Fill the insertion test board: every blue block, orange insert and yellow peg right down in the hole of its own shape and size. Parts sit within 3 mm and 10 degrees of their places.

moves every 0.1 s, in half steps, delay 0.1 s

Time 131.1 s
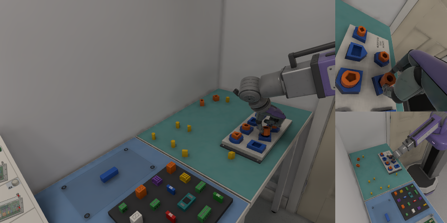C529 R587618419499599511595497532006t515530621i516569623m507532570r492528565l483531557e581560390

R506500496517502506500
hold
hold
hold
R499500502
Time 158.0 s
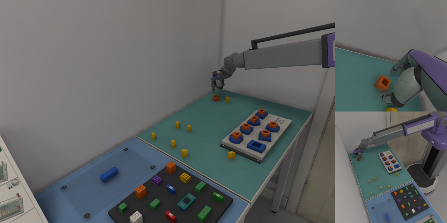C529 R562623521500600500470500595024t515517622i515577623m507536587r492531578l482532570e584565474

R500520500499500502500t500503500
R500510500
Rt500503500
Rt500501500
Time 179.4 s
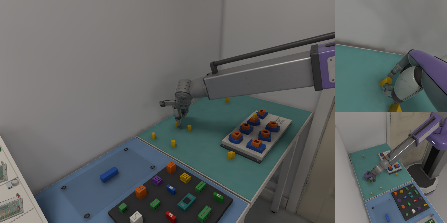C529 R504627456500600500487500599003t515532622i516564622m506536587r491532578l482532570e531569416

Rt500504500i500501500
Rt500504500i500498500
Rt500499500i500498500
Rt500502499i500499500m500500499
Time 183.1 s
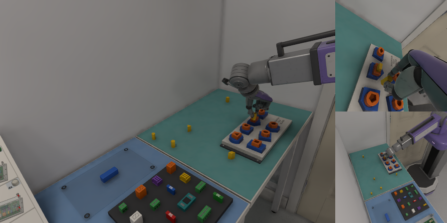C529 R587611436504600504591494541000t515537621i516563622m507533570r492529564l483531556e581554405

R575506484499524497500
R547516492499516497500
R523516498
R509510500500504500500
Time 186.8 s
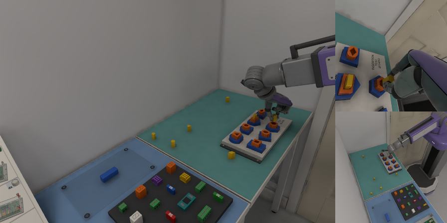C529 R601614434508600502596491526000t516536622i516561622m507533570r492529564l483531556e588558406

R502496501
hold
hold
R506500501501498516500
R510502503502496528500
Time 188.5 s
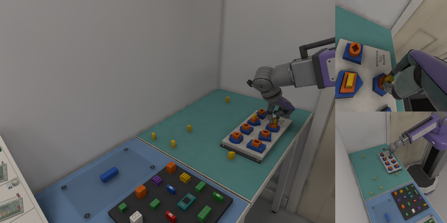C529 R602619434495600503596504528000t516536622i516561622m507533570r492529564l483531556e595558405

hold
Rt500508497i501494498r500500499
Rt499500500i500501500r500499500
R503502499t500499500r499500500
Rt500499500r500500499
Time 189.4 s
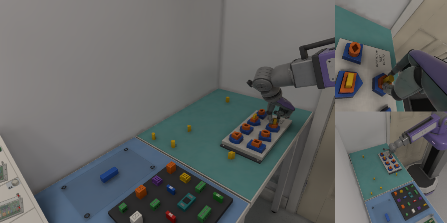C529 R602618434495600503596504528001t516532623i516564622m507533570r492529565l483531556e595558405

R499470502t499494500i499505501m500501510r500501506l500499507
R500472500i500501500m499502512l500501507
R501482498r500501503l500501505
Rm499502504r499501503
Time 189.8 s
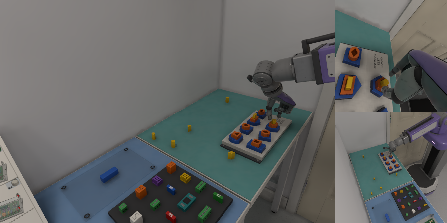C529 R602613434495600503596504528010t515526623i515568623m506535582r492530572l482531564e595553405

Rm500501503r499501503l500501502
R502500501m500501503r500501503l500501502
Rr500501503l500501502
R496494496500498500500m500501502l500501502
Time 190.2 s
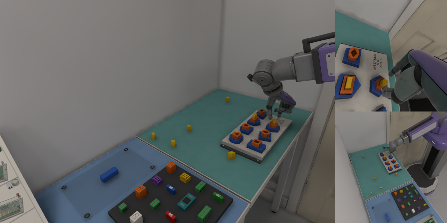C529 R602613434495600503596504528011t515526623i515568623m506536585r492531575l482532566e595553405

R482486487498494499500r500500502l500501505
R462484474496488498500l500500504
R441492462493482496500l500500502
R424500451489476495500l500500501
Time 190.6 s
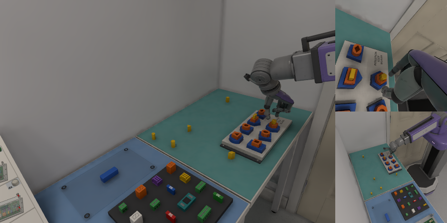C529 R595611429497600501594503535011t515526623i515568623m506537587r492531578l482532570e589552401

R414504444487472494500
R409502441486468493500
R411500442486466493500
R411500442487466491500
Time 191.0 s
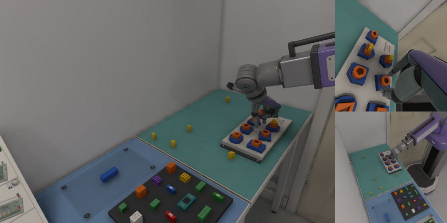C529 R577611418503600492584501554011t515526623i515568623m506537587r492531578l482532570e574552391

R409500441487466491500
R407502440487466489500
R408506443489468490500
R418518450491472491500
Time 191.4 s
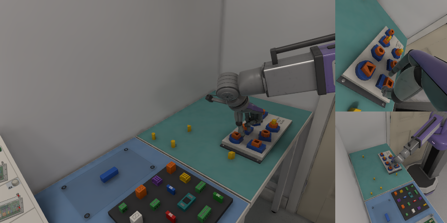C529 R560612406514598487570500571011t515526623i515568623m506537587r492531578l482532570e557554381

R432534457492476494500
R456542471494482495500
R479540485495488497500
R493526496496494498500
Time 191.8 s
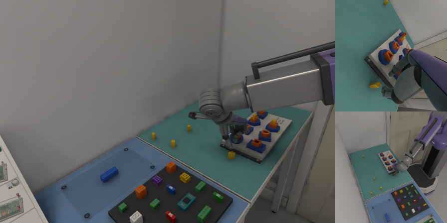C529 R549619399521597485560500580011t515526623i515568623m506537587r492531578l482532570e547561375

R500512500
hold
hold
hold
R504504497500502500500t500504499i500498500
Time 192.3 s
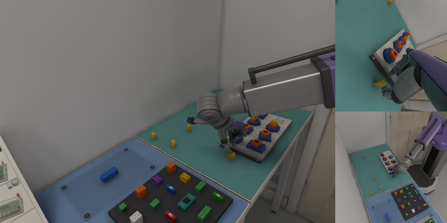C529 R549621399521597484559500581011t515526623i515568623m506537587r492531578l482532570e547563375

R505510494502504501500i500499500
R505516494t501509498i501494499m500499498r500499498l501500499
R504518496499502502500t500502500i500498500m500499500r499500500l500500501
R505520498t500501500i500497500r500500499l500500501
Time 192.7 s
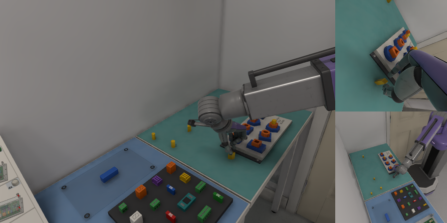C529 R550623398521597485560500580003t515532621i516564622m506536586r492531578l482532569e547564374

R504518500t501505498i501493499m500499498r500499497l501500499
R502512501t500499500i500501500m500501500r501500500l500500501
Rm500501501r500500501
Rt499496502
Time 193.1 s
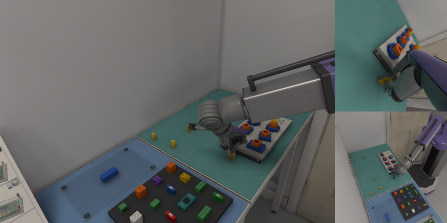C529 R550627398520597484561500579002t515533621i516563622m506536586r492531578l482532570e547568375

hold
Rt500499500
Rt500504500i500496500
Rt500507500i501495499r500500499
Rt500505500i501495499
Rt500505500
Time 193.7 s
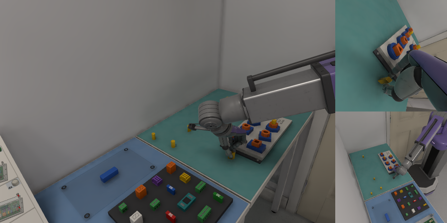C529 R550627398520597484561500579000t515535622i516561622m506536587r491531578l481532571e547568375

Rt500502499i499504501
Rt501508497i500498500m500499498r500499497l501500498
Rt501512495i501491498m500498496r500499496l502499496
Rt501512495i502488497m500498496r500499496
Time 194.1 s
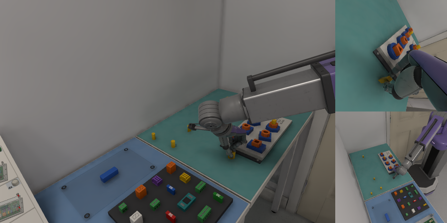C529 R550626398520597484561500579000t515538622i516563622m506536587r491531578l482532570e547568375

Rt501514495i502486496m500498496r500499496l502500496
Rm500498496r500499496l502500496
Rm500498496r500499496l501500496
Rm501499496r500499496l501499496
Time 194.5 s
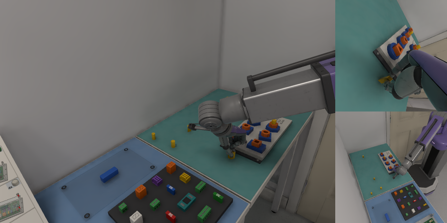C529 R550626398520597484561500579000t515539621i516561622m506534582r492530573l483531565e547568375

Rt502515494m501499496r500499496l501499496
R503496499m500499496r500499496
R503490499m500499496r500499496l500500498
R503480499m500499496r500500496
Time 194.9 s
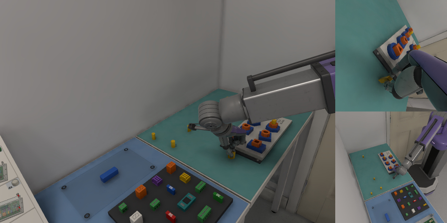C529 R550626398520597484561500579000t515539621i516561622m507533578r492528568l484530559e547567374

R503468499m500499496l500501499
R504464500m500499496r500500497l500501499
R504474500
R504488502m500500497r500500497
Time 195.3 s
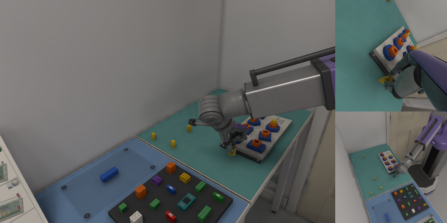C529 R550620397520597484561500579000t515540621i516561622m507532573r492528565l483531557e548562374

hold
hold
hold
R503482504500496500500
R504464509502492501500
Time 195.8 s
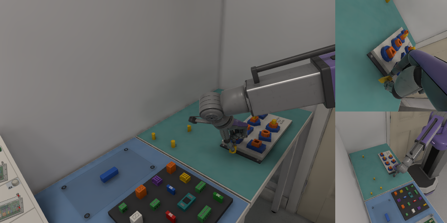C529 R550620398520597484561500580000t515540621i516561622m507532571r492528564l483531557e548561374

R519448525502486501500
R536442545500480500500
R556454566500472500500
R568474579502468501500
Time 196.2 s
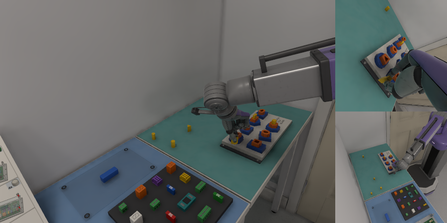C529 R555610404522597487551500586000t515540621i516561622m507532571r492528564l483531557e557552378

R572490585502466501500
R569498586502464501500
R568500583502464501500
R569500581504462502500
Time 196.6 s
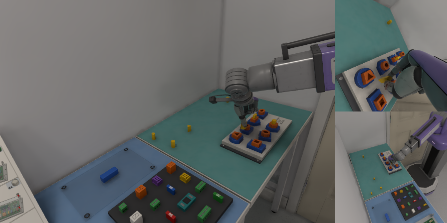C529 R567608419523597491533501595000t515540621i516561622m507532571r492528564l483531557e570551385

R569498586504462502500
R566498591504462502500
R565496597502464501500
R566494600502466501500
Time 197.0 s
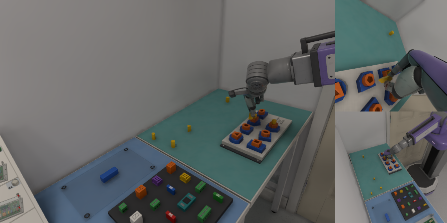C529 R581608439524597499504500600000t515540621i516561622m507532571r492528564l483531557e591550398

R568496597503466504500
R570500589503468504500
R572508570504474502500
R566516551502478501500
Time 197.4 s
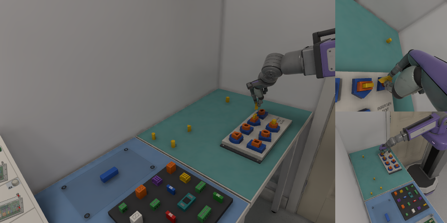C529 R595607458522597504482500598000t515540621i516561622m507532571r492528564l483531557e608550411

R544524529502484501500
R521528513
R505520503
hold
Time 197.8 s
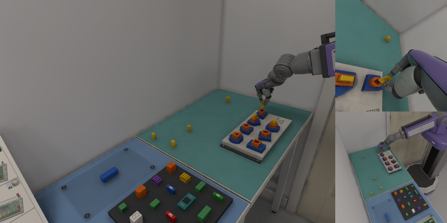C529 R602612463522597507473500596000t515540621i516561622m507532571r492528564l483531557e614553414

hold
R500500500
hold
R500500500500498500500
hold
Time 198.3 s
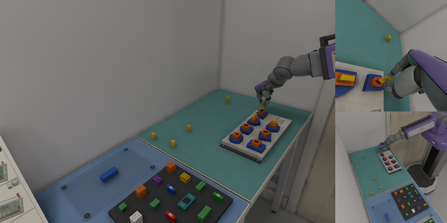C529 R602613463522597507473499596000t515540621i516561622m507532571r492528564l483531557e614554414

R504502497
R503506495
R502510496502498501500
R501512498
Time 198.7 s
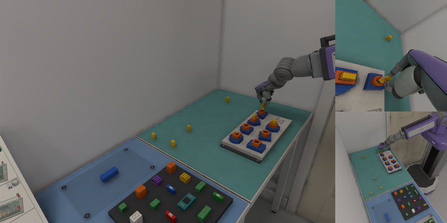C529 R602614463521597507472499596000t515540621i516561622m507532571r492528564l483531557e614555413

R501514498500500500500
R501514498
R501514498
R501514498t501513495m500500499
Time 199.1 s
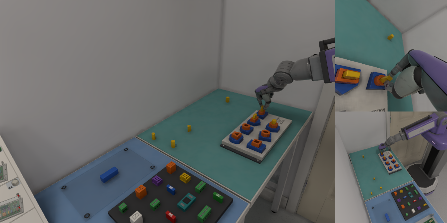C529 R602617463521597508472499596000t515540621i516562622m507532571r492528564l483531557e614558413

R500510500
hold
hold
hold
Rt501507498i501493499r500500499
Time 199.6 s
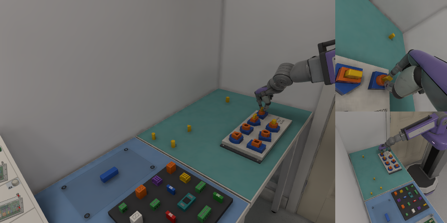C529 R602618462521597508472499596000t515539622i516562622m507533570r492528564l483531557e614559413

R502502501t500501500i500501500r500500499
Rt500499500r499500500
R501500498r499500500
R501496498t500499500i500501500r500500499
R500490500t500499500r500500499
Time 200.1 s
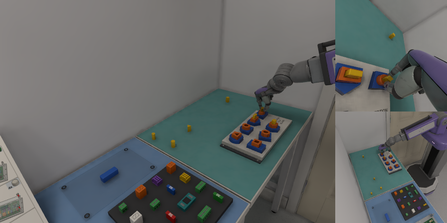C529 R602618462521597507472499596000t515538622i516563622m507532570r492528564l483531557e614559413

R500476504t500495500i500505500m500500501r500500501l500500501
R495464511499498502500t500491500i499508500m500500503r500501505l500500502
R480468539497496505500t500490500m500502510r500501506l500500509
R462480571498492508500m500501507r499503507l500500506
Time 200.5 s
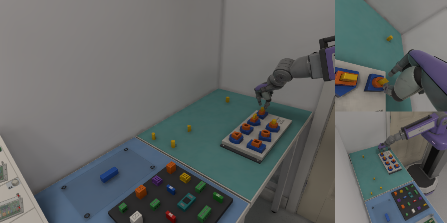C529 R600613465520598507470499596007t515530622i515570623m507533574r492529569l482531560e613554416

R453492595497490510500m500500507r499501504l500501509
R451496603496488512500m500501506r500501503
R453498608496488513500i500499500r500501503l500502506
R453498613495486515500i500498500r500501503l500501502
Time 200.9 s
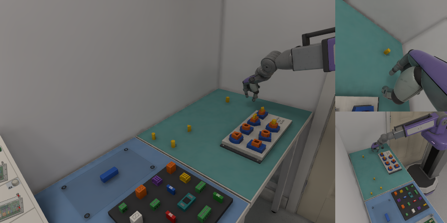C529 R590612485513599505463500593011t515526622i515572623m507534583r492531575l482531568e608554437

R452500615495486515500i500497500m499501503l500501502
R454502611496486513500m499501503r500500502
R457516599496488512500m500501502
R465530583496490512500m500501501l501500501
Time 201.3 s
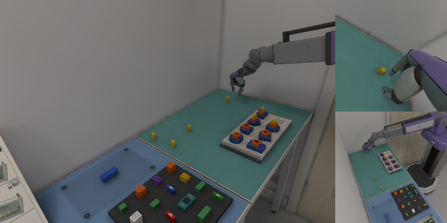C529 R581613505505600502456500590011t514526622i515569623m506535586r492531578l482532570e605555455

R476538553
R487536525497496505500
R496524504
hold
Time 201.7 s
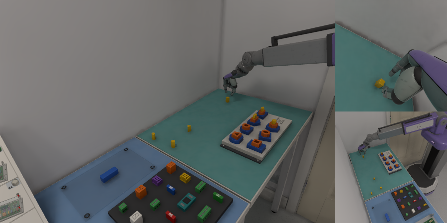C529 R577620514500600499452501588011t514526622i515569623m506536587r492531578l482532570e602563470

hold
hold
hold
R496512498502498501500t501503500i500501500
R493526496i500499500
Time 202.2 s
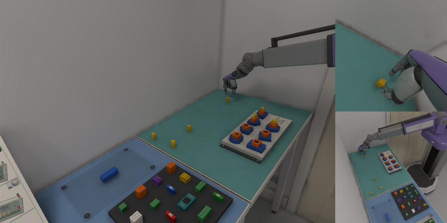C529 R577621514500600500452500588011t515526622i515569623m506536587r492531578l482532570e602564470

R493532496
R497526496
Rt500501500i500499500
hold
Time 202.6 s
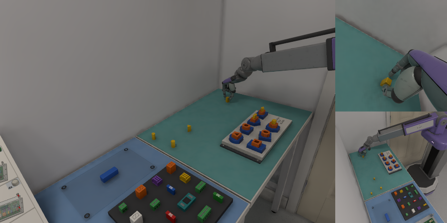C529 R575626514500600500451500587008t515529622i515568623m506536587r492531578l482532570e602568469

R502498501i500499500
Ri500499500
Ri500499500
R501498498t500503500i500499500
Rt500505500i500499500
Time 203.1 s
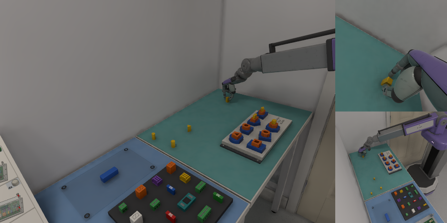C529 R575627514499600500451500587006t515530622i515566623m506536587r492531578l482532570e602568470

Ri500498500
Rt499504500
Rt499504500i500498500
Ri501496499
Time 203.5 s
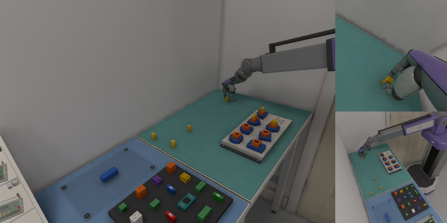C529 R575627514499600500451500587000t515536622i515564623m506536587r492531578l482532570e602568469

Rt500504500i500495499
Rt501501499i500499500
Rt502508497i501495499m500500498r500499497l500500499
Rt502513494i502488497m500498496r500499496l501499496
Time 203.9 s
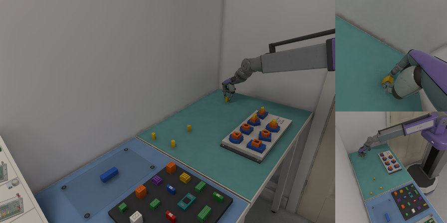C529 R575627514499600500451500587000t515537622i516563622m506536587r492531578l482532570e602568469

Rt501514494i502486496m500498496r500499496l502499496
Rm500498496r500499496l502500496
Ri502487497m500498496r500499496l502500496
Rm500498496r500499496l501499496
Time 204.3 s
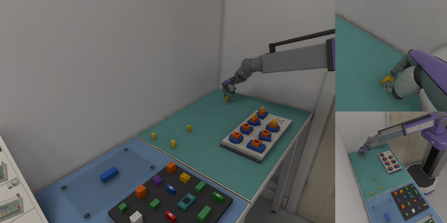C529 R575627514500600500451500587000t515538621i516562622m506534582r492530573l483531564e602568469

Rm501499496r500499496l501499496
R501496498m501499496r500499496l500499496
R501490498m500499496r500499496
R500480500m500499496r500499496l500500498
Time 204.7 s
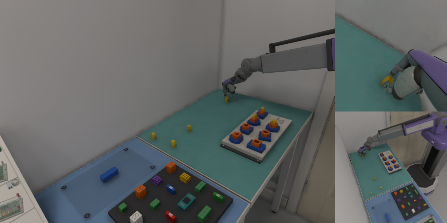C529 R575627514499600500451500587000t515537621i516561622m507533578r492529569l484530560e602568469

R502470501m500499496r500499496l500501498
R502464501
R503474499t502514495m500500497r500500497
hold
